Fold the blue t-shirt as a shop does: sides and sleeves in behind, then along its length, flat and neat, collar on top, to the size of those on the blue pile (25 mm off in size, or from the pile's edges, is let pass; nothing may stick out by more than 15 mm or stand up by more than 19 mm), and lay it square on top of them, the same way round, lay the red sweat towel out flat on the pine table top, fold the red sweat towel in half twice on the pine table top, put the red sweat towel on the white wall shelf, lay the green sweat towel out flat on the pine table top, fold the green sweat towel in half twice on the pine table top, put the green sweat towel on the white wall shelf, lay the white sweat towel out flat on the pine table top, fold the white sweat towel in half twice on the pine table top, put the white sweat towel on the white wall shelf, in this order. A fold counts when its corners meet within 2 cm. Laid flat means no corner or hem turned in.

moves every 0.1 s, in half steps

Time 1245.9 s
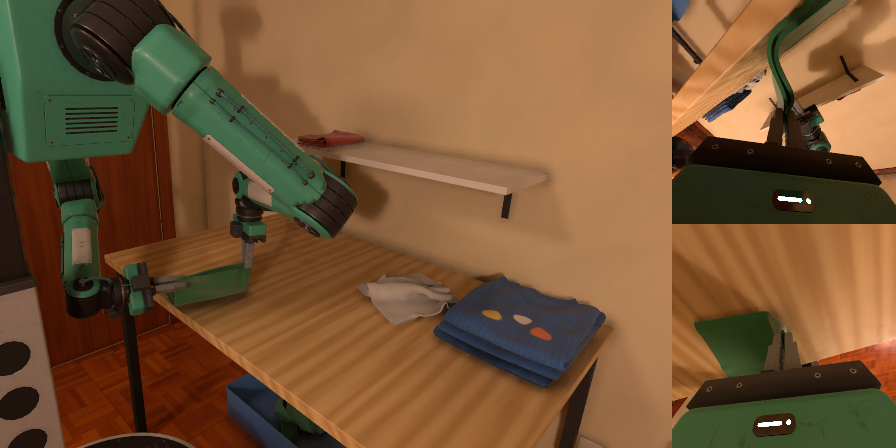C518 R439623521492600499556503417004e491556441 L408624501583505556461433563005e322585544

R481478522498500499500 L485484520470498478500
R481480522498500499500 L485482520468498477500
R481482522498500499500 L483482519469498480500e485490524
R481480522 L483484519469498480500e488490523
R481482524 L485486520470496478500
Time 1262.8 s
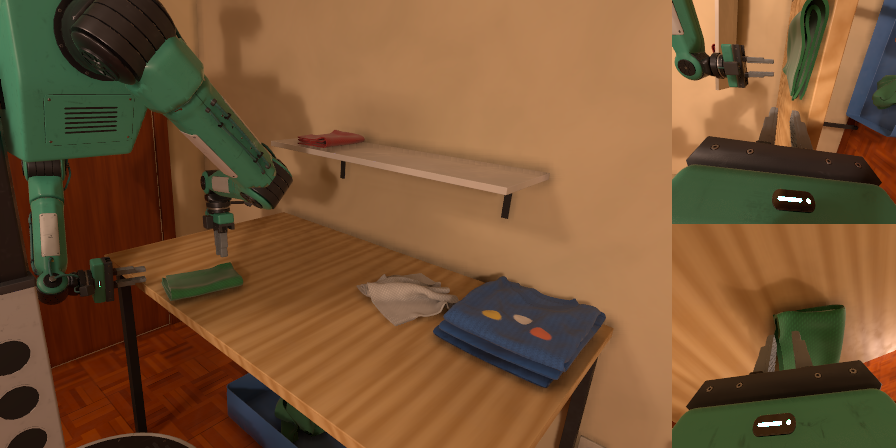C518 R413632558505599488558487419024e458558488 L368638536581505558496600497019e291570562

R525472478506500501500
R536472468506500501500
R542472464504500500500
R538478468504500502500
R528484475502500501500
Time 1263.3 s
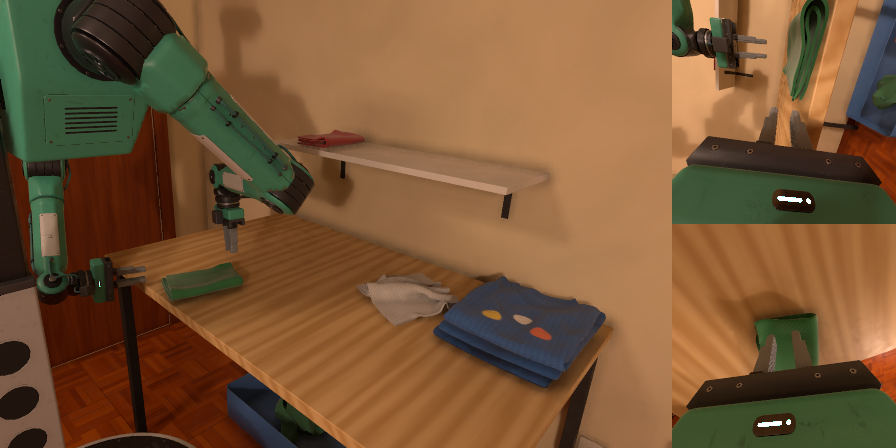C518 R423625551504600492558491419024e470558478 L368638536581505558496600497019e291570562

R515492485
hold
R501498498
hold
L501498498500500500503
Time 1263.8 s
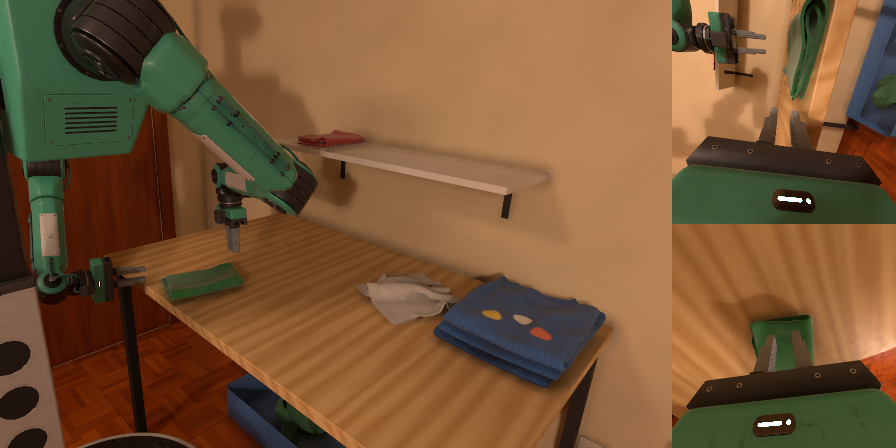C518 R424625550505600492558491419024e472557476 L368638536581505558496600497019e291570562

L502498501498502505500
L503500503493504510500
L504500506491506516500
L504502511487508520500
L507502509485510524500e494466543
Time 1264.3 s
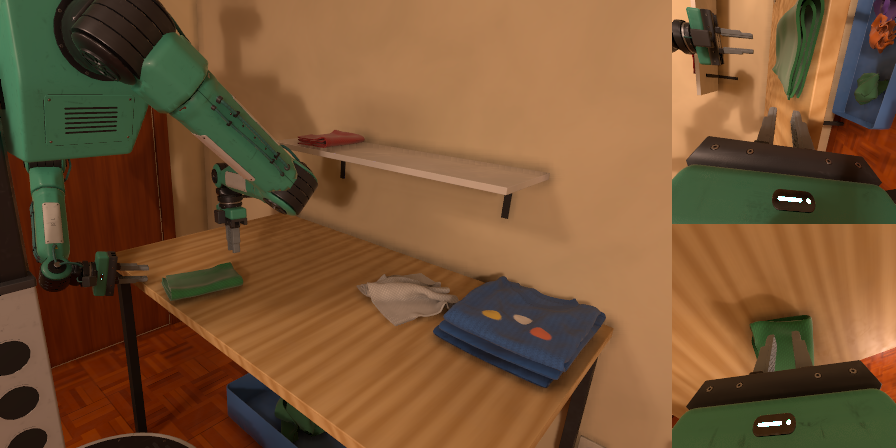C518 R424625550505600492558491419024e472557476 L369638539582521552482598489022e289565567

L508502508485510524500
L509504508485508524500
L510504507486508522500
L512502507491506516500
L514502508496502509500
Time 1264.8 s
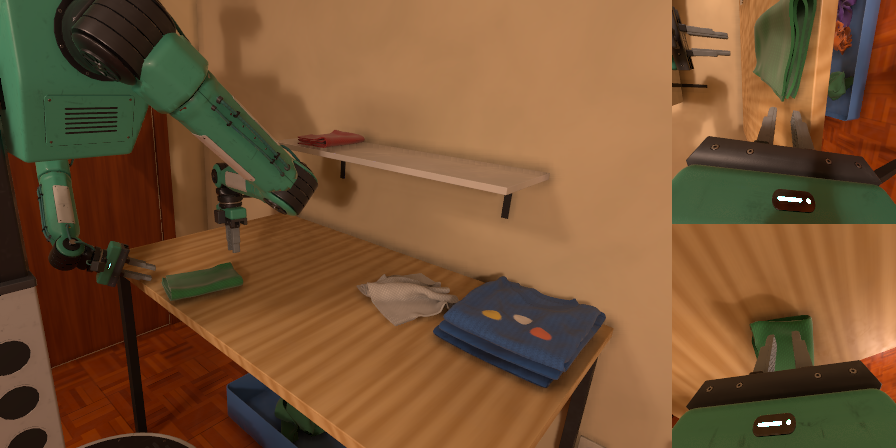C518 R424625550505600492558491419024e472557476 L372640541580542543463591480022e288558576

L516504507497500507500
L521504507495500507500
L523506508495500507500
L524508506497500507500
L518506504498500505500
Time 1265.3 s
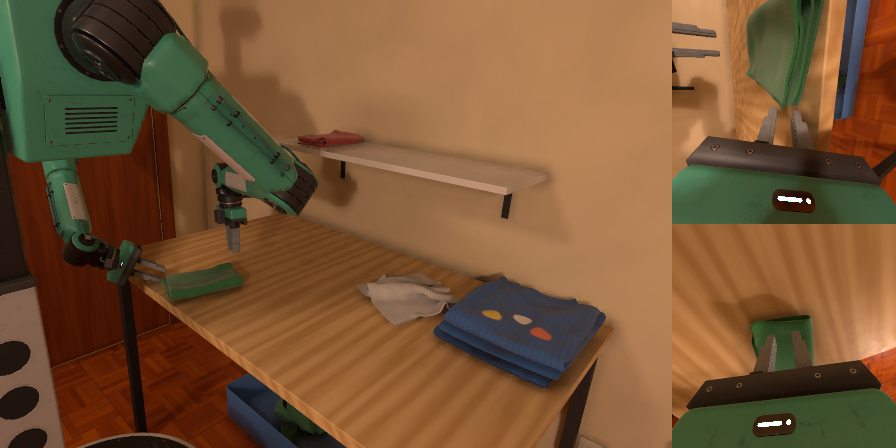C518 R424625550505600492558491419024e472557476 L378642543577549542457587477022e291557578

L513504501498500504500
L506502501
hold
L503500499
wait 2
L504500500
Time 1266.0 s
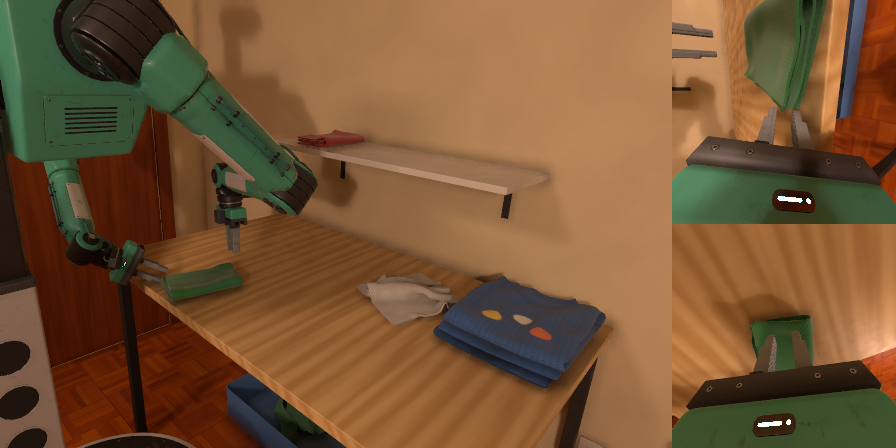C518 R424625550505600492558491419024e472557476 L379642544576550541456586476022e291557578

L506500501
L510500502
L511500505
L513500506
L513500506e512498507
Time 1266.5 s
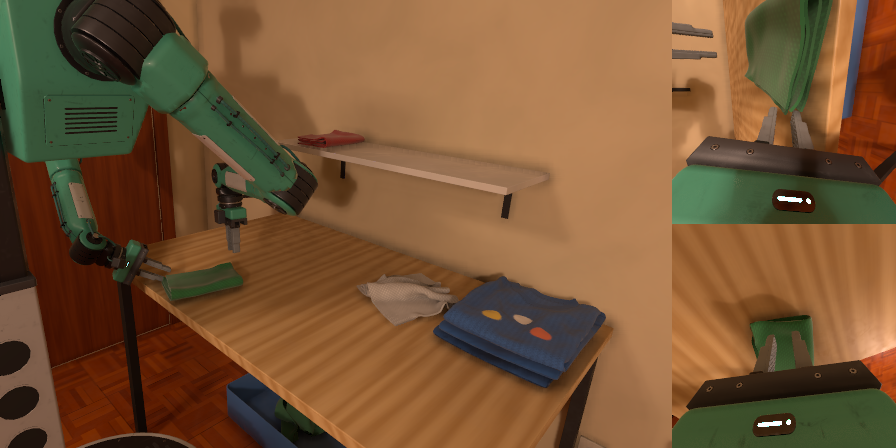C518 R424625550505600492558491419024e472557476 L381642545576550541456586476022e292558578

L513500506
L513500506
L512500503
L513500506
L512500503
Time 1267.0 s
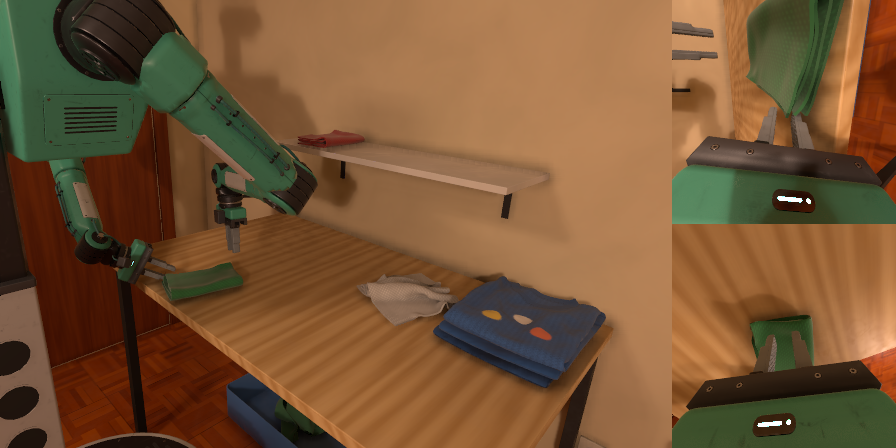C518 R424625550505600492558491419024e472557476 L383642546576550541456586476022e294557579

L508500501
L506500501
hold
hold
L503500499500500500492
hold
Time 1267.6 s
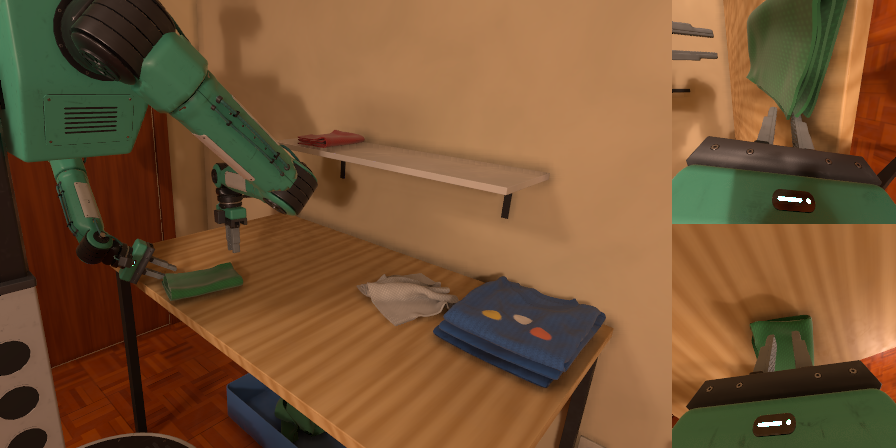C518 R424625550505600492558491419024e472557476 L384642547576550541456586476018e295558579

L503500499500500500492
L499498497500500500494
L499498497500500500496
L499498497502500501497
hold
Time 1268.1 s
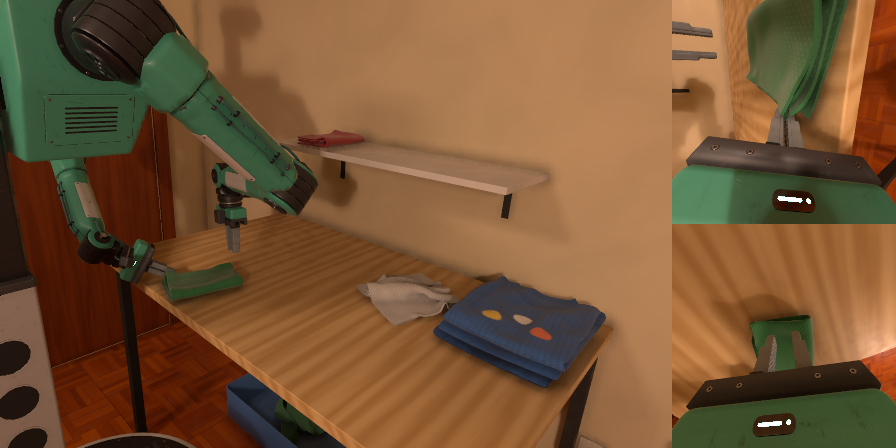C518 R424625550505600492558491419024e472557476 L384642547576551541455586476003e295558579

L499498497501500498500
hold
L499498497500500500500
hold
hold
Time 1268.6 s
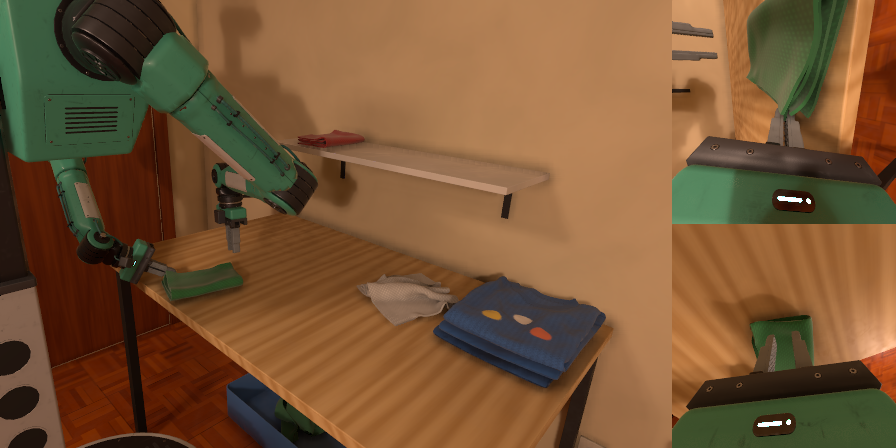C518 R424625550505600492558491419024e472557476 L384642547576550541456586476003e295558579

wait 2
L502494496
L502490496501500498500
L502484495502500496500
L503480493502500496500
L504480491503500497500
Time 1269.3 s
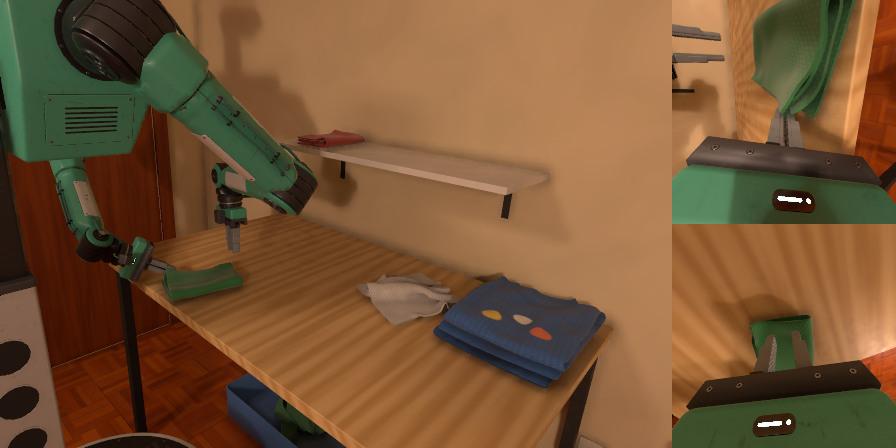C518 R424625550505600492558491419024e472557476 L384639546577549542457587476003e294557579

L505480489504500495500
L507478488
L507478488502500496500
L507478488502500496500
L508480486e507500503
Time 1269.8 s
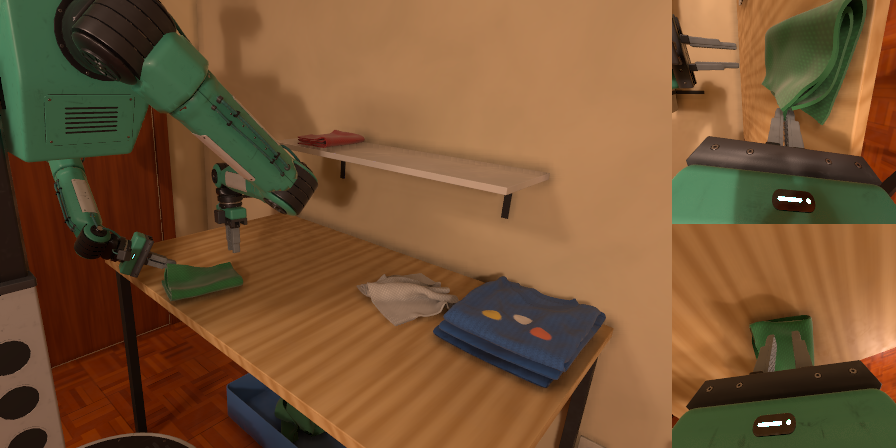C518 R424625550505600492558491419024e472557476 L386634543578546543460589478003e293558579

L507484490502500496500
L503490493
L497498492503500497500
L490506493504502495500
L486512496502502495500
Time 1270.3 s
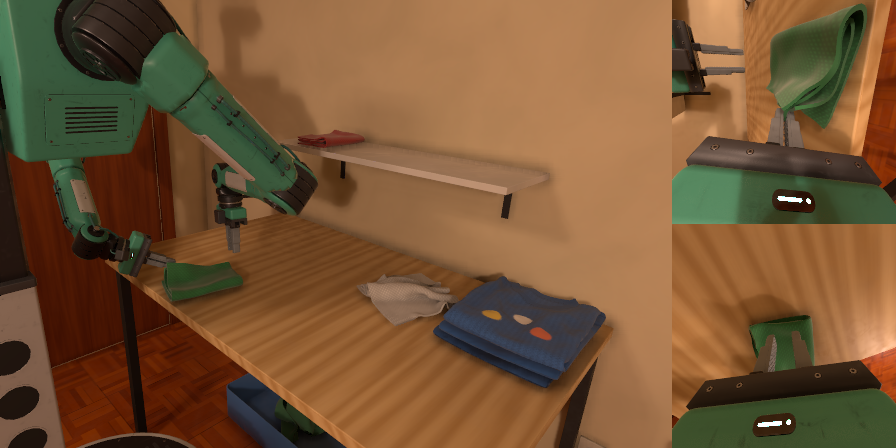C518 R424625550505600492558491419024e472557476 L386632542580542543463591480003e294558578

L487516501502500496500
L489516500502500496500
L491514500502500496500
L493514501502500496500
L493516501503500497500
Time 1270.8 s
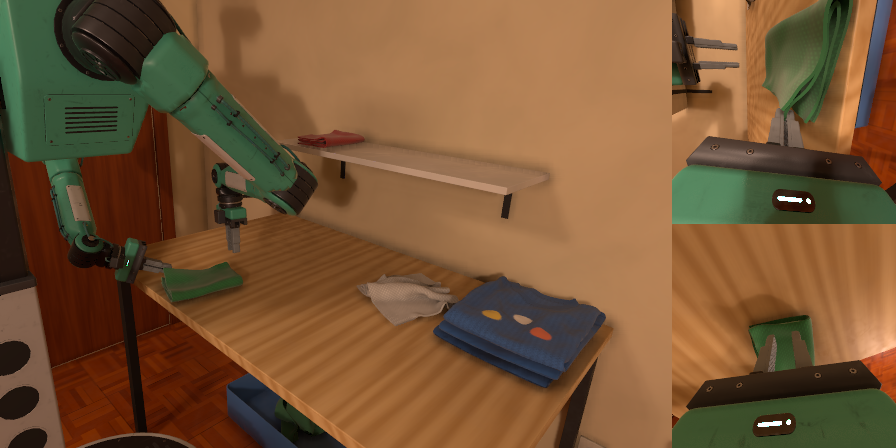C518 R424625550505600492558491419024e472557476 L383637542581539543466592481003e293560577

L493516501503500497500
L493514501502500495500
L496510500502500495500
L498508499
L499504497503498499500
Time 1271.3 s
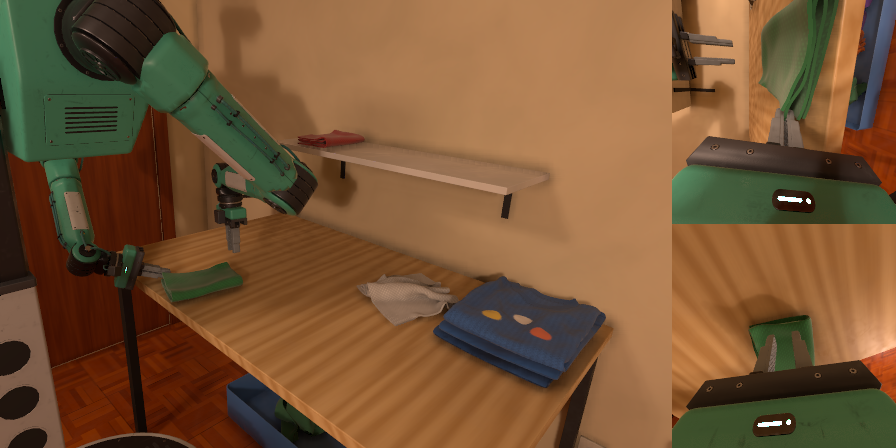C518 R424625550505600492558491419024e472557476 L382641543583535544469594483003e294561575

L499500497
L499498497501500498500
hold
hold
L500498500500500500514
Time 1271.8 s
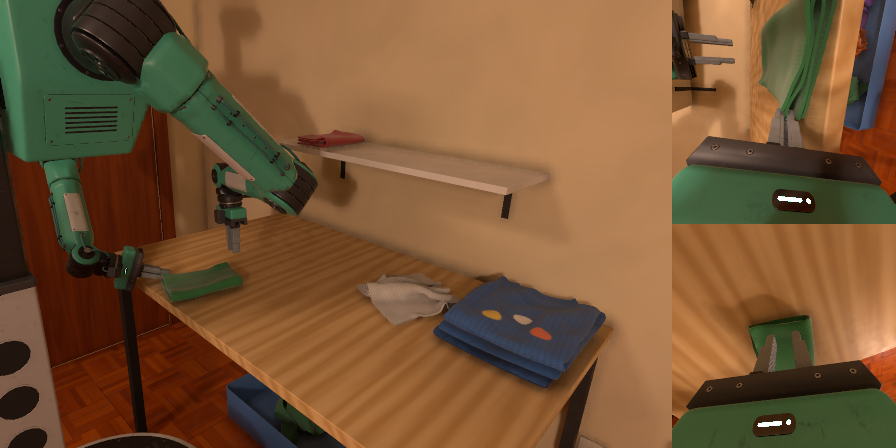C518 R424625550505600492558491419024e472557476 L382641543583534545470594484003e294562574

L499496502500500500512
hold
L498496499
hold
L500498500
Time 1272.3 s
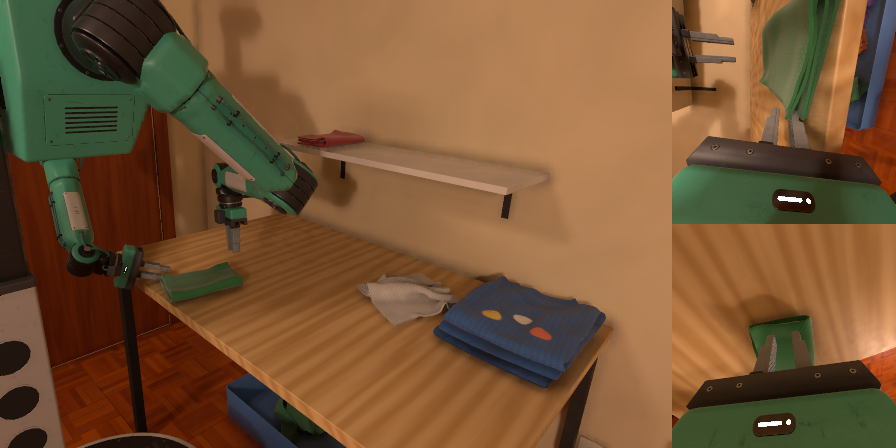C518 R424625550505600492558491419024e472557476 L381640544583534545470594484015e293561575

hold
hold
L498498499
L495498502
L493500506
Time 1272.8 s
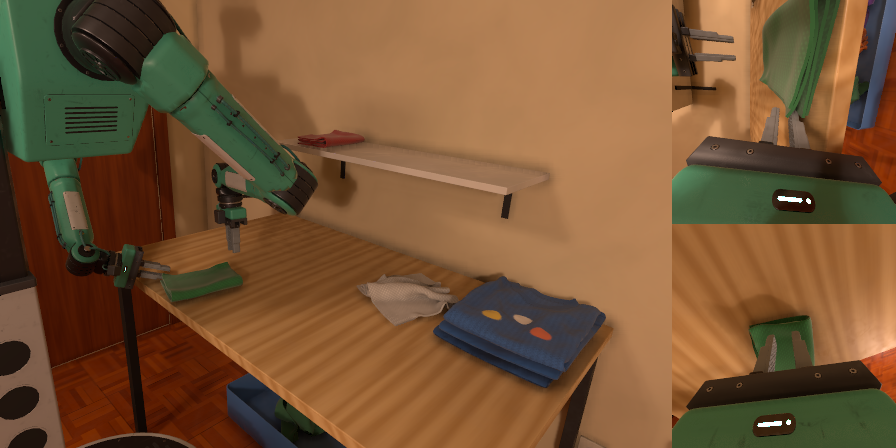C518 R424625550505600492558491419024e472557476 L381641545583534545470594484015e293561575

L491500507e500492511
L490498509
L488496508
L483494504502498496500
L477492497505496493500
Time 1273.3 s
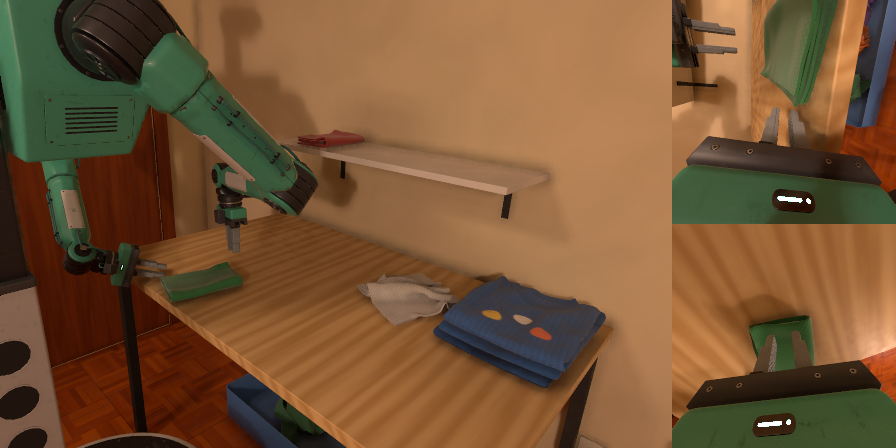C518 R424625550505600492558491419024e472557476 L377640547583532546472595484015e292559576

L470492489506496492500
L466490483505496493500
L466490479505496493500
L469492476506494492500
L474494474506494492500
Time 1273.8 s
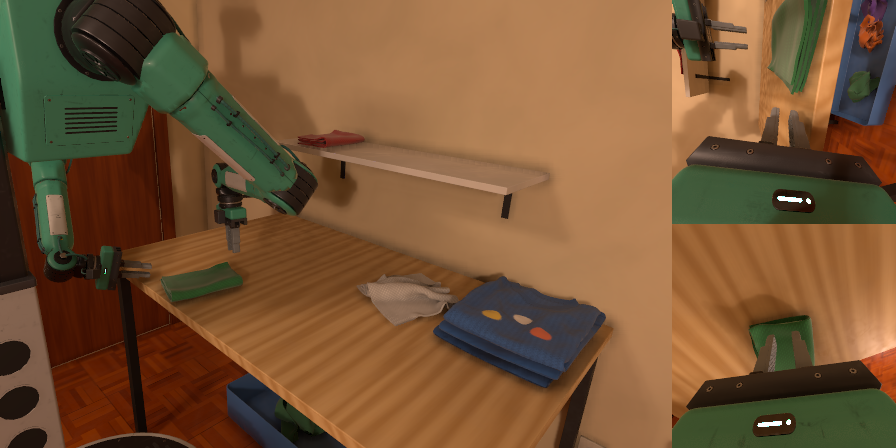C518 R424625550505600492558491419024e472557476 L368638542583524551479597488015e288561572

L482494472506496492500
L486496468507496490500e508522477
L490498463507494490500
L495498461507494490500
L498498455507494490500
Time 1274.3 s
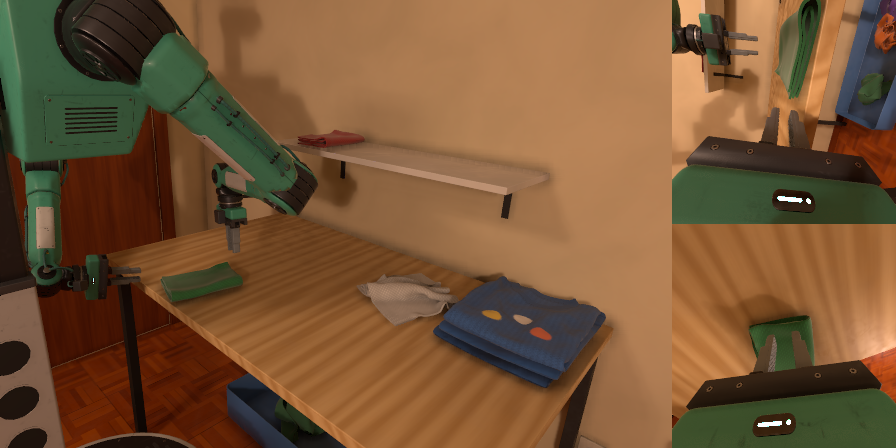C518 R424625550505600492558491419024e472557476 L365638533582514556489599493015e289567564

L501500452507494490500
R499498497 L506502450506496492500
L508502458505496493500
L505500467504496495500
L502500481
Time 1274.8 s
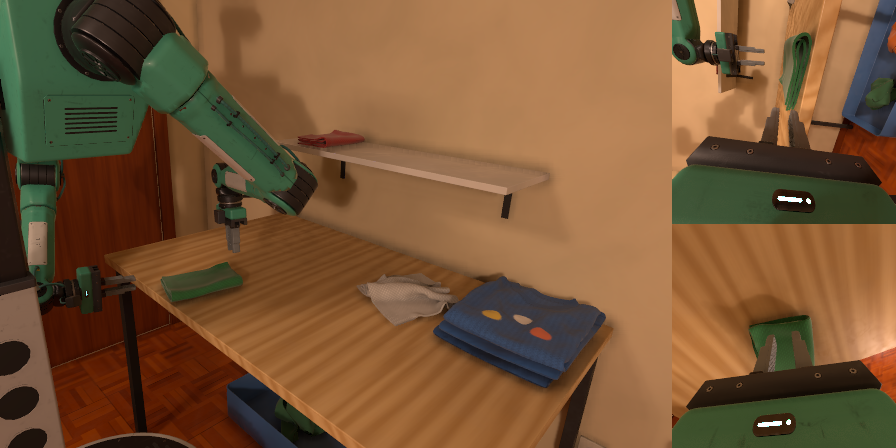C518 R424625550505600492558491419024e472557476 L366638522580506559495600497015e292575554

hold
hold
hold
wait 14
R491498492502500501540 L501502492501498498535
R479500484503502503540e501502494 L503504488501496498500
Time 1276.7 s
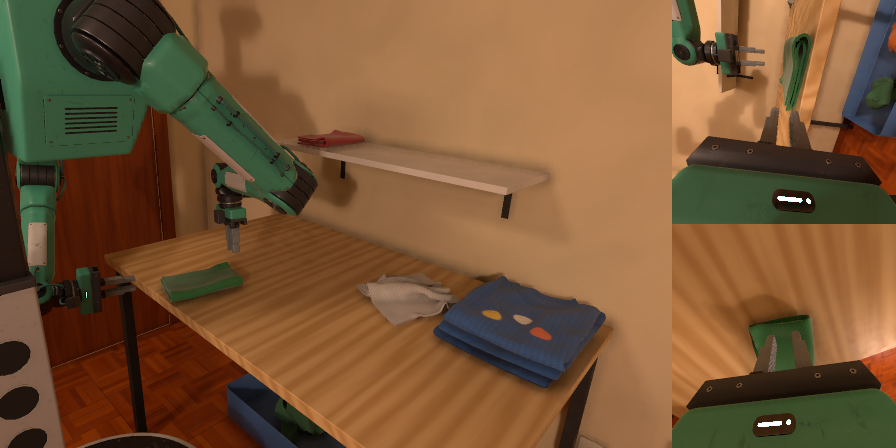C518 R423625549504600492558491419032e472558476 L366639522580505560496600497027e292576552

R467504477501502507534 L505506485500494500500
R459506473501502507500 L505508483502494501500
R456510472501502507500 L507508479503492499500
R456512472502504510500 L509508480501492498500
R457514473502504510500 L509508480500492500500
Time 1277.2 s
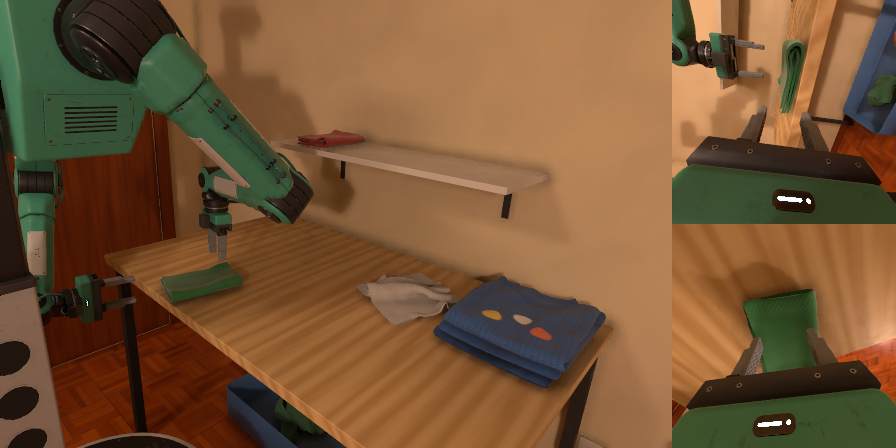C518 R413627543497600494556496417066e470562472 L368641518576504565497600497050e295579545

R459514473501502507500 L510508482500492500500
R459516473500502504500 L512506481501492498500e502514466
R461520474500502504500e487516490 L511506481501492498500e498512464
R463524475501502503500e486514492 L511506481500492500500e503510469
R466526479 L512504483500494500500
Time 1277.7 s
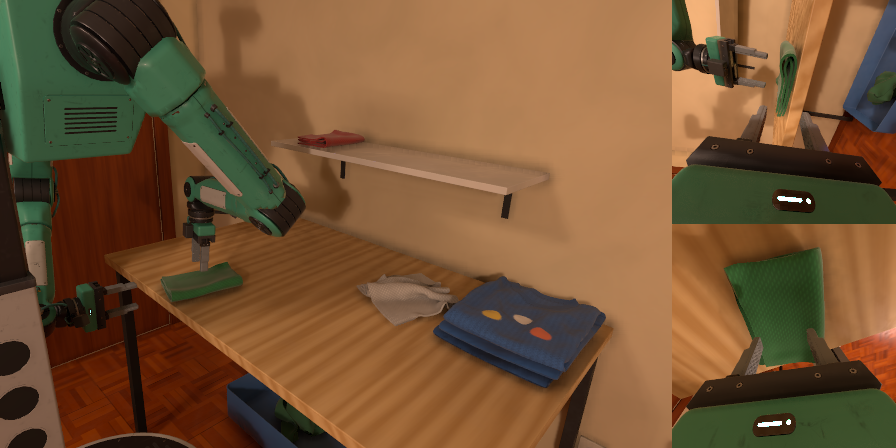C518 R402632537493600495554500416066e466567468 L371643513571503571498600497050e296583536

R473524482500502500500 L508504486500496500500
R481518488 L505502493
R490508493
R495502496 L501498498
hold
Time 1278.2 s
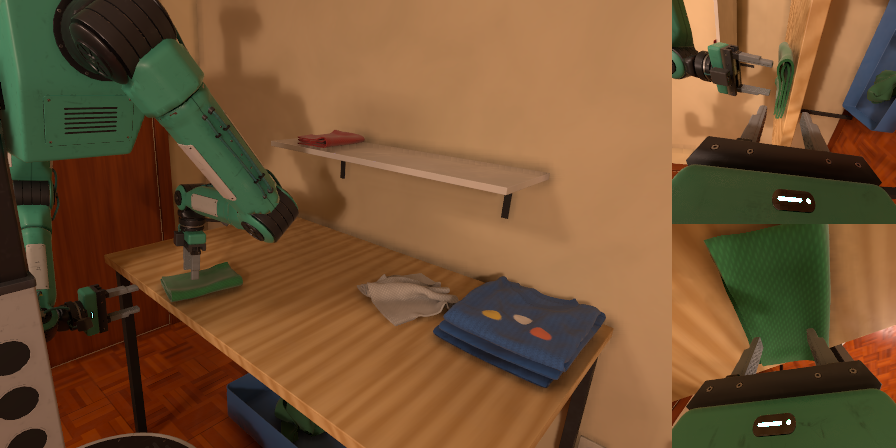C518 R397637534493600495554500416066e463569467 L372644512570504572498600497050e297584534

hold
R501512498
R501524498
R499528497
R499526497
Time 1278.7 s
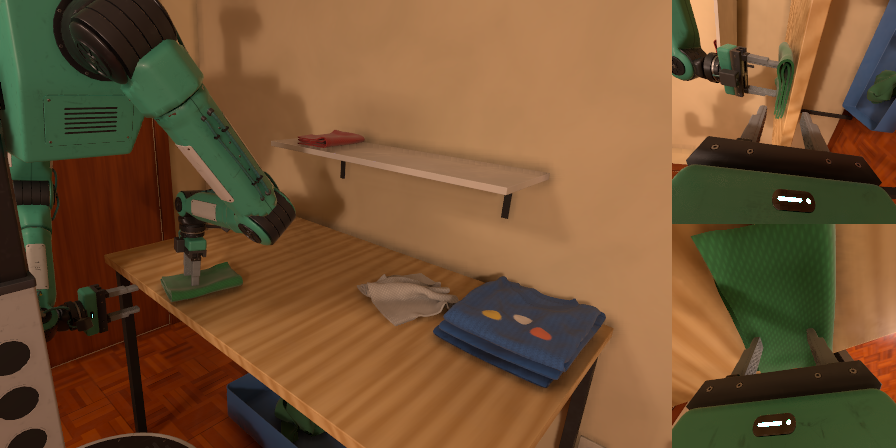C518 R397642534492600495554499416066e461570467 L372644512570504572498600497050e297584534

R501516498
hold
hold
R496500494500498500500
R490500489500494500500
R484502482500488500500
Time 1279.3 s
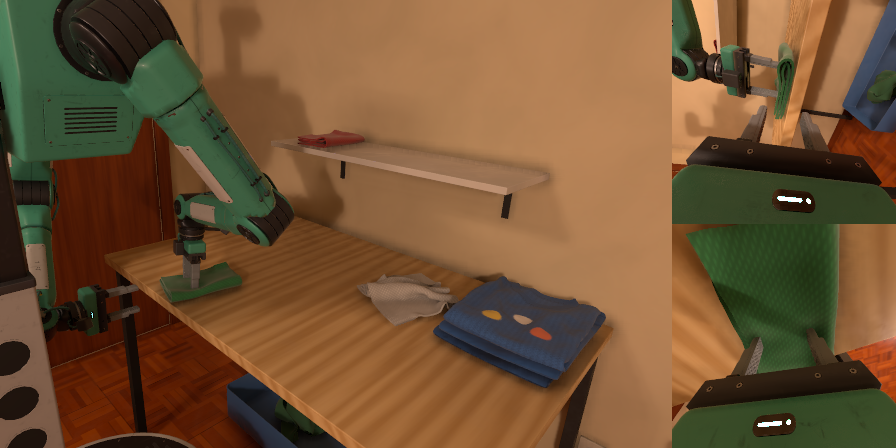C518 R396643533493600495555500417066e461571466 L372644512570504572498600497050e297584534

R479502478500484500500
R478502475500484500500e500498504
R476500474500484500500
R477500477498484499500
R477502477497484501500
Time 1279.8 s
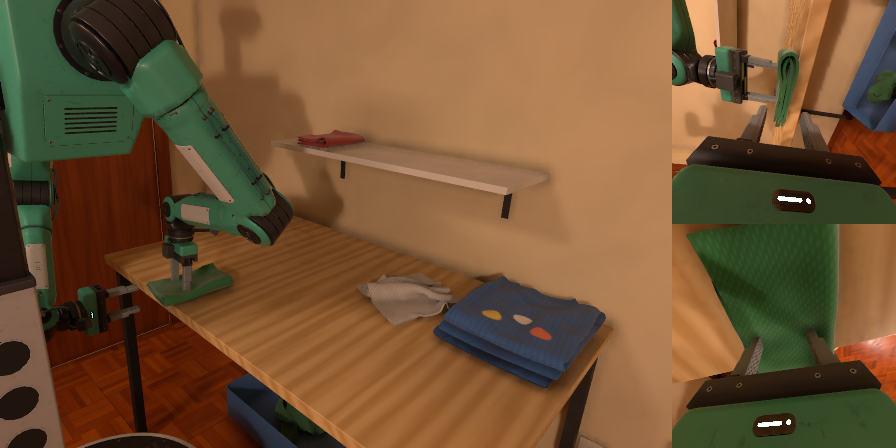C518 R391643528494600494567500426066e460571467 L372644512570504572498600497050e297584534

R483502479499486502500
R487500484500490500500
hold
R496502494
hold
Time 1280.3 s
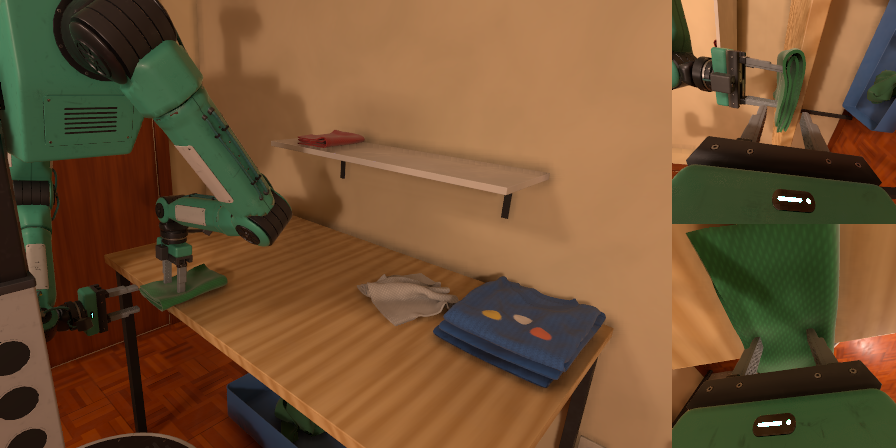C518 R388643526494600494572500431066e460571467 L372644512570504572498600497050e297584534

hold
L504500502
L506500507
L510500511
L513500515
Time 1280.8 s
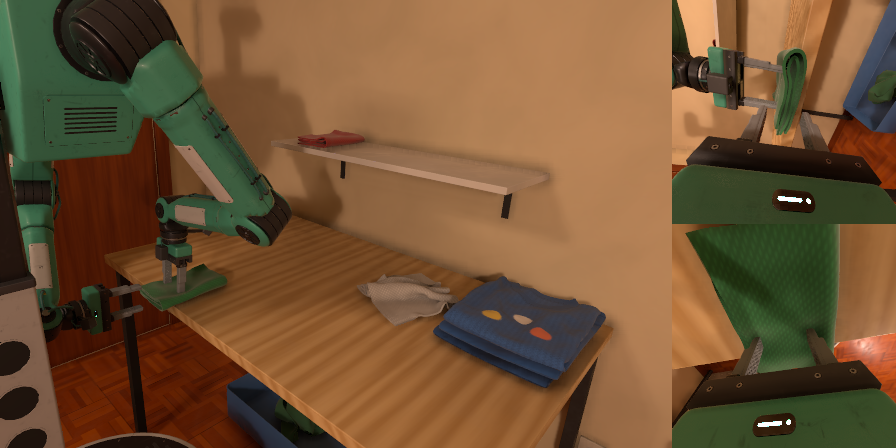C518 R388643526494600494572500431066e460571467 L374644514570504572498600497050e298584535

L515500515
L515500515
L515500515
L515498515
L517498516
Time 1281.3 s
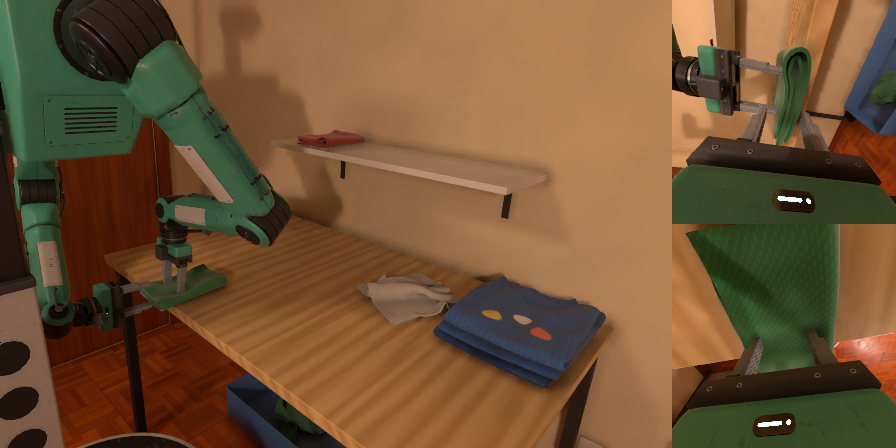C518 R388643526494600494572500431066e460571467 L379644518570504572498600497050e299583538

L517500516
L512500512
L508498508
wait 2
L501500498
hold
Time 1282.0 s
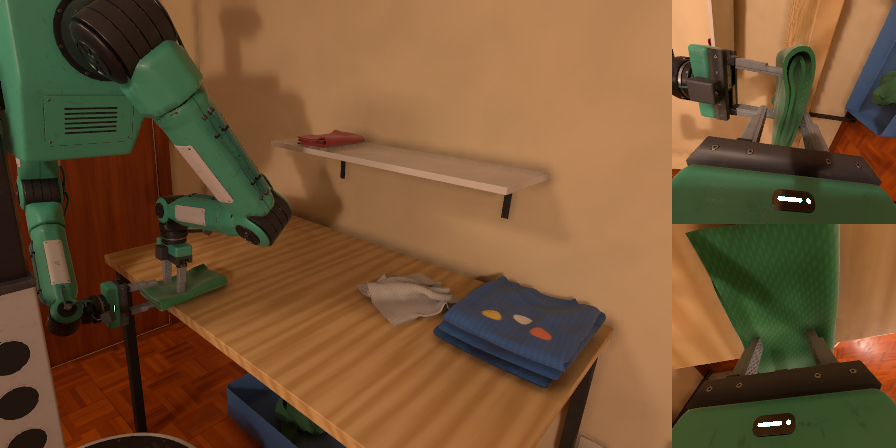C518 R388643525494600494572500431066e460571467 L381644521570504572498600497050e301583539

L501498498500500500492
hold
hold
hold
hold
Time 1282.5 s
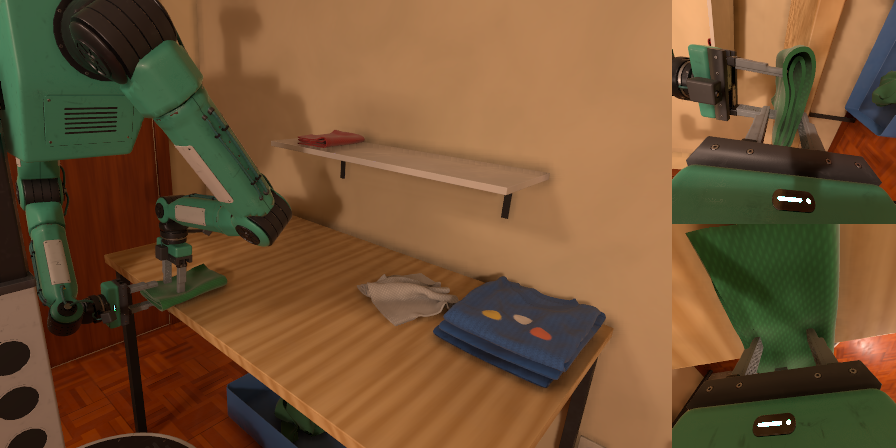C518 R388643526494600494572500431066e460571467 L381644521570504572498600497042e301583539

L499500497502500501492
hold
L501498498500500500492
hold
L498498499500500500492
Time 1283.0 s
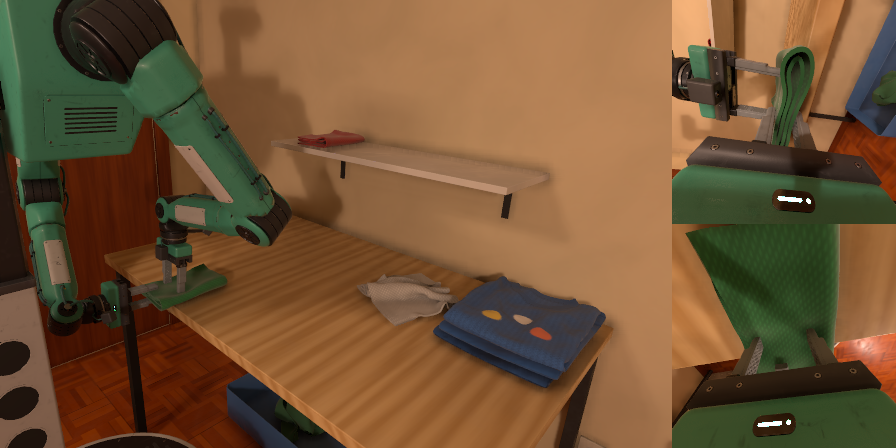C518 R388643526494600494572500431066e460571467 L381644521570504572497600497018e301583539

hold
L499500497500500500492
hold
L501498498500500500495
hold
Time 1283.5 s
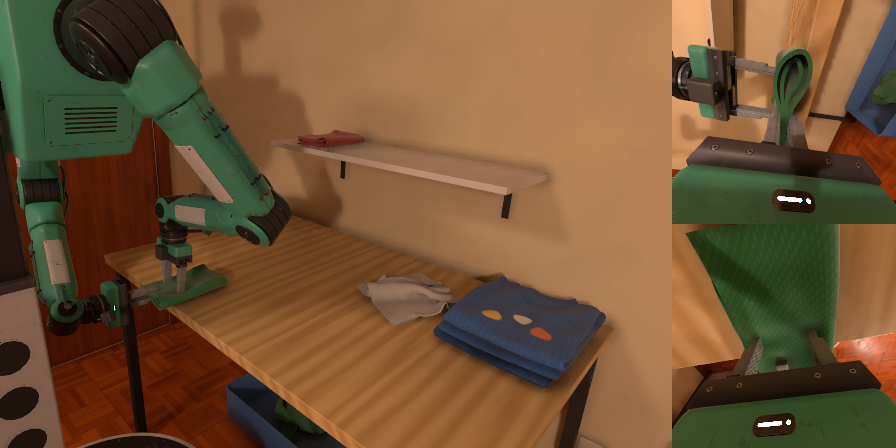C518 R388643525494600494572500431066e460571467 L381644521570504572497600497011e300583539

hold
hold
L499500497500500500496
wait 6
R500494496
R502484496
R504472500
R505460502
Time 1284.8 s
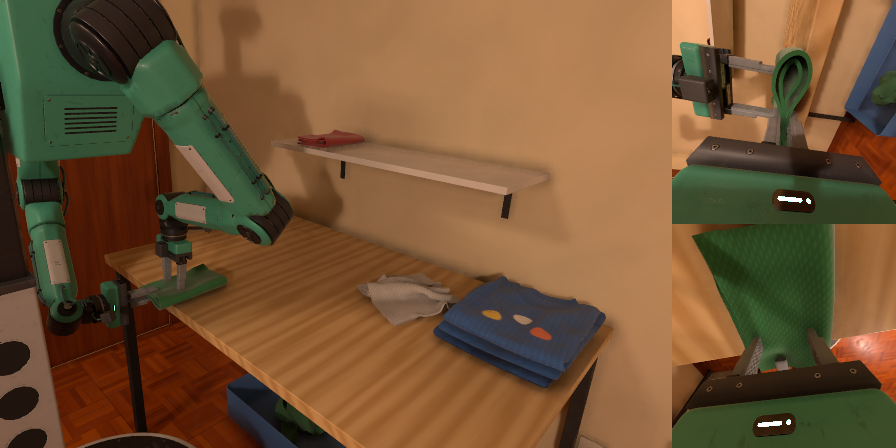C518 R388640525494600494572500431066e461571467 L381644521570504572497600497010e300583539

R510456502500498500500
R515454500500494500500e525480509
R530450491500492500500e539474502
R548444484503490499500
R566442474503488499500 L501498498
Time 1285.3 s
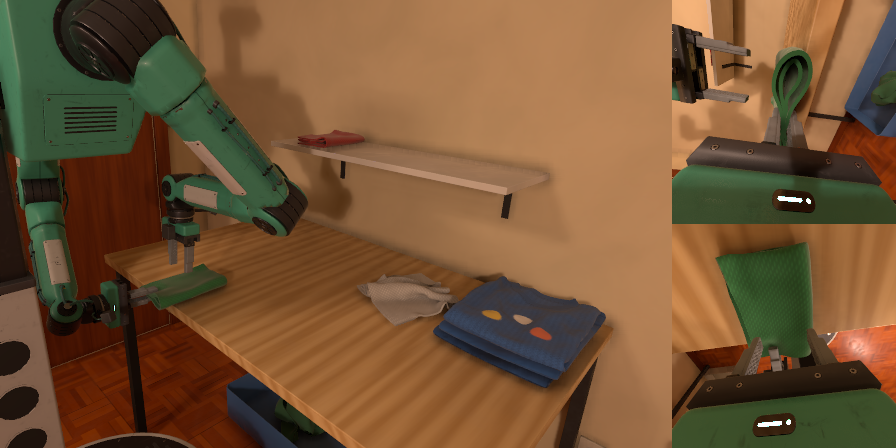C518 R396627524495600494576500435066e470565467 L381644521570504572497600497010e301583539

R577442468503488499500
R584446462501488498500
R584450458501488498500e575454454
R580456461503488499500
R575462463501486498500
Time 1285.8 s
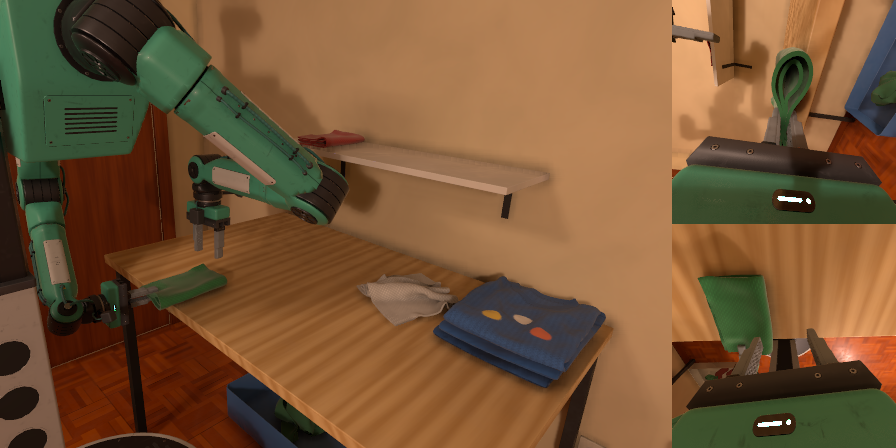C518 R418612515496600496583501444066e489554454 L381644521570504572497600497010e300583539

R573466462501486498500
R574468460501486498500
R575470458501484498500
R575470458501484498500e545446437
R575472458501486498500e542444433
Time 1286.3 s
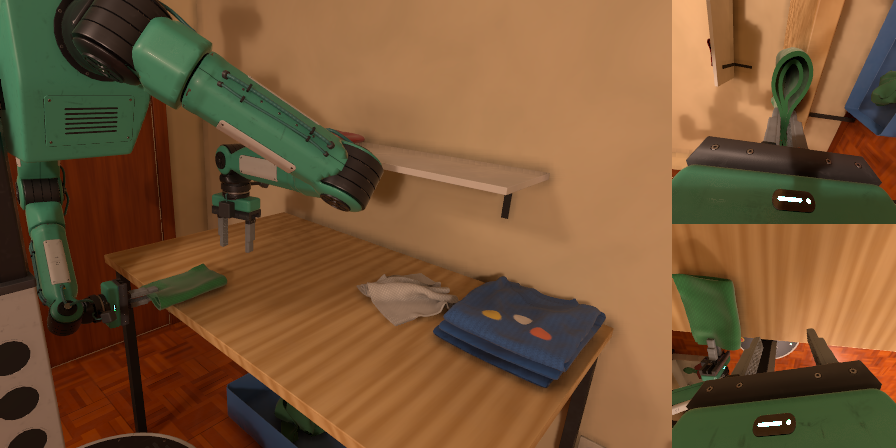C518 R439604504498600497590501457066e503541437 L381644521570504572497600497010e300583539

R576474457501486498500e534448427
R577476453501484498500e528448421
R577480453503484499500e523446418
R577484453503486499500
R575486452501486498500
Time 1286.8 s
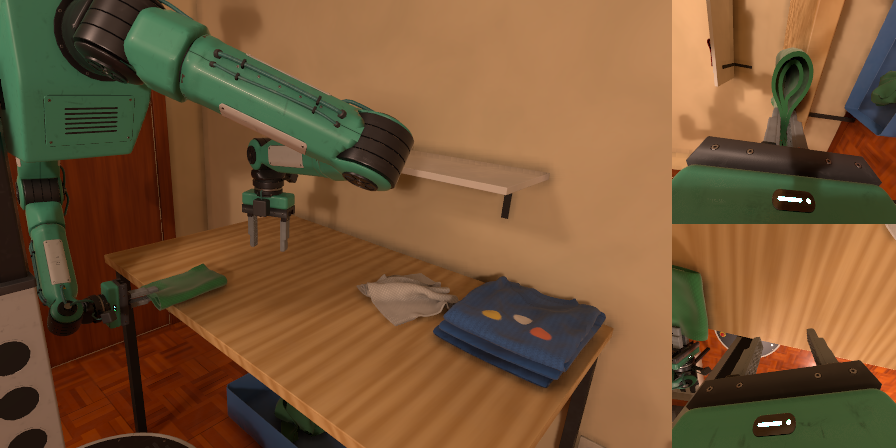C518 R460599492499600499595501470066e510527415 L381644521570504572497600497010e300583539

R561488461501490498500
R543494471500492500500
R522498484
R507498494
hold
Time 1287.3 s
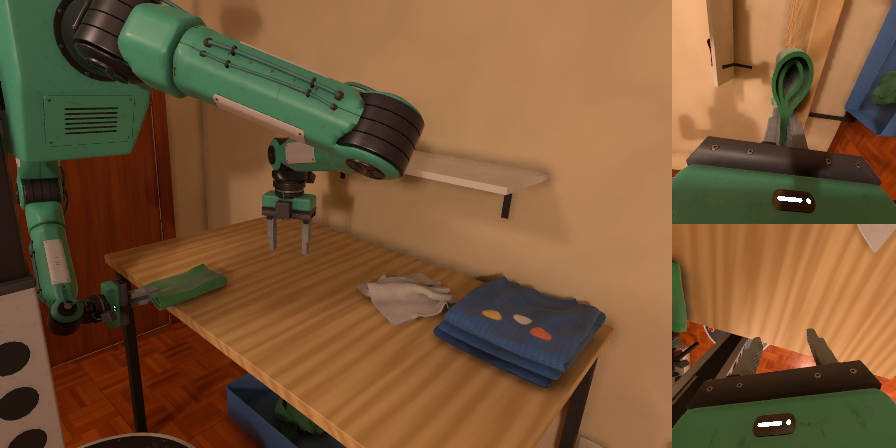C518 R471597485499600500597501476066e510520404 L381644521570504572497600497010e300583539

hold
hold
hold
R495500502
hold
R496498500
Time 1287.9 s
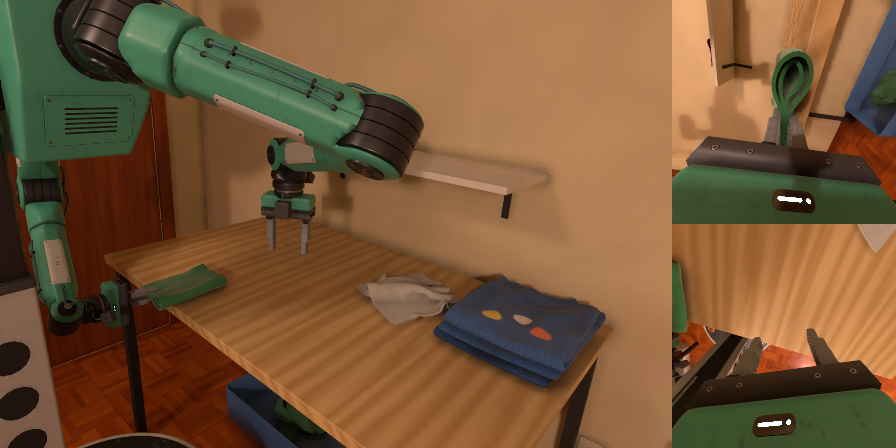C518 R470597486500600499597500476066e510521405 L381644521570504572497600497010e300583539

hold
hold
L500490500
L501480503
L502468505499498502500e498492521
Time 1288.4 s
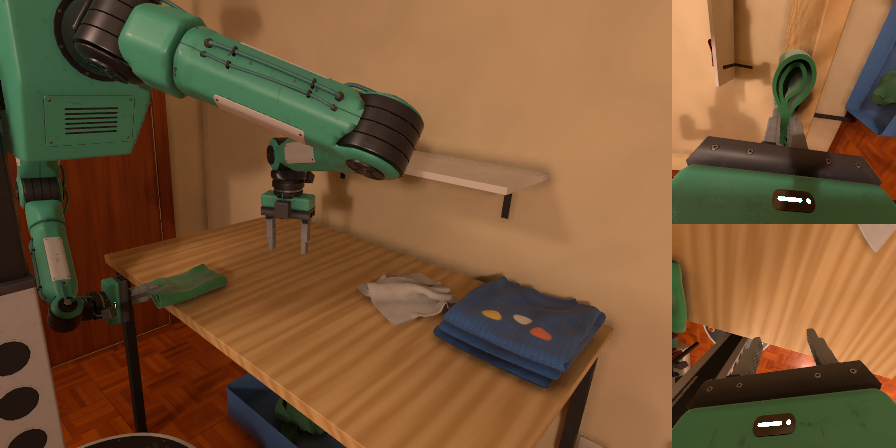C518 R470597486500600499597500476066e510521405 L382641521569505572497600497010e300583540

L506460507
L507454509
L509452510500500500500
L510450513499500502500
L511450514498500504500
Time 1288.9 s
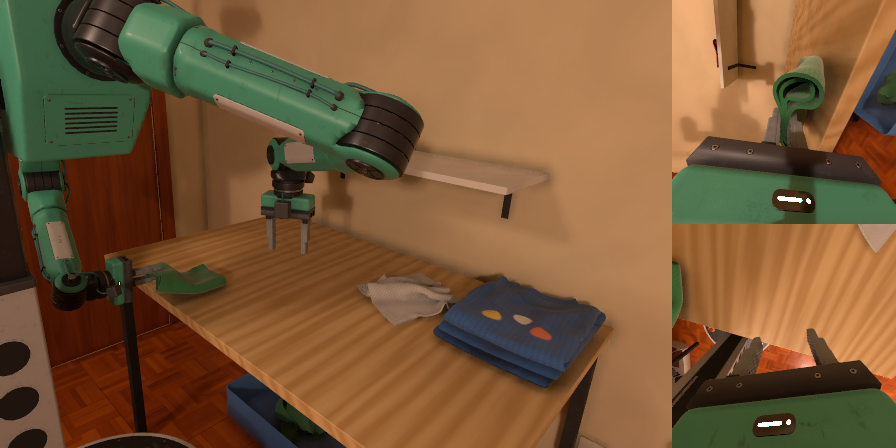C518 R470597486500600499597500476066e510521405 L384629524569507572495600495010e297579547

L515448515496500505500
L517448516494500504500
L517446521494500504500e497484531
L523444523495500507500e500484535
L525444524495500507500e502486531
